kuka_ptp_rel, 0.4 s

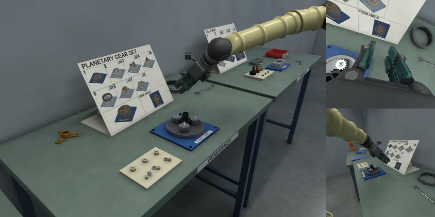R joints 127 49 54 114 70 57 72, 822 -234 139, 64 -1 -76, -1 -100 0, 36. Torso joints 537. Base. Camera 292 634 530, 53 -72 -44, -81 -59 0

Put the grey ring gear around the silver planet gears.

PTP_REL {A1 -1.41, A2 2.93, A3 -0.71, A4 -8.57, A5 4.16, A6 -3.76, A7 -11.39}
